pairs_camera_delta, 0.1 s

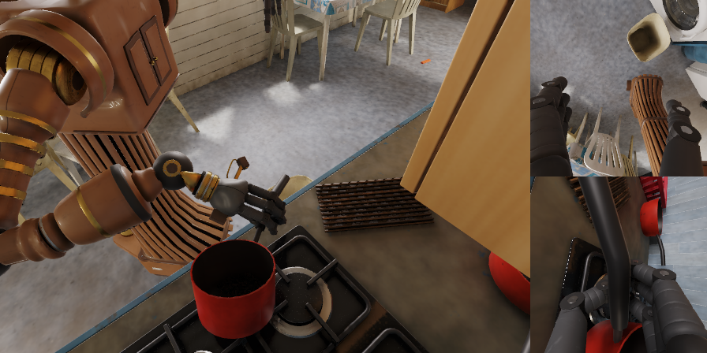R 26 91 614, 88 44 17, 36 -40 -84, 0, tips 0 -1 138, 23 1 140, 0 9 145, -23 -9 139. L 19 -556 1035, 7 66 75, -14 75 -65, 126, tips 0 76 145, 23 -74 147, 0 -74 147, -23 -74 147. Camera 1577, -7 -66 -75

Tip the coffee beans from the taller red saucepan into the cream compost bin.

R: position x=-4 y=-3 z=-13 rotation rx=-0.2 ry=+7.8 rz=-3.3 thumb thumb_x=+0 thumb_y=+14 thumb_z=-8 index index_x=+0 index_y=-1 index_z=+0 middle middle_x=+0 middle_y=-17 middle_z=-6 ring ring_x=+0 ring_y=-2 ring_z=+0 | L: position x=-3 y=-1 z=+0 rotation rx=+0.0 ry=+0.0 rz=-0.1
